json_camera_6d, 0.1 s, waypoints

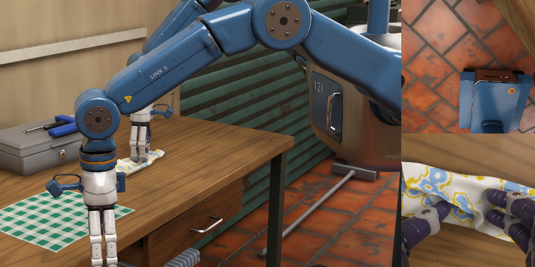R -154 55 1698, -2 97 24, -15 24 -96, 36, tips 0 -27 146, 12 26 146, -12 26 146. L -166 193 1066, -1 96 29, -22 -29 93, 126, tips 0 75 145, 12 -74 147, -12 -74 147. Camera 567, 1 -96 -29
{"right": {"position": [-0.154, 0.055, 1.698], "rotation": [0.988, 0.054, -0.144, -0.153, 0.239, -0.959], "gripper": 0.036, "thumb": [0.000, -0.027, 0.146], "index": [0.012, 0.026, 0.146], "middle": [-0.012, 0.026, 0.146]}, "left": {"position": [-0.166, 0.193, 1.066], "rotation": [-0.975, 0.052, -0.216, -0.222, -0.286, 0.932], "gripper": 0.126, "thumb": [0.000, 0.075, 0.145], "index": [0.012, -0.074, 0.147], "middle": [-0.012, -0.074, 0.147]}}

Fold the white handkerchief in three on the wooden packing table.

{"right": {"position": [-0.155, 0.054, 1.703], "rotation": [0.994, 0.040, -0.100, -0.107, 0.248, -0.963], "gripper": 0.082, "thumb": [0.000, -0.056, 0.144], "index": [0.012, 0.047, 0.146], "middle": [-0.012, 0.047, 0.146]}, "left": {"position": [-0.166, 0.193, 1.066], "rotation": [-0.975, 0.050, -0.216, -0.222, -0.285, 0.932], "gripper": 0.126, "thumb": [0.000, 0.075, 0.145], "index": [0.012, -0.074, 0.147], "middle": [-0.012, -0.074, 0.147]}}
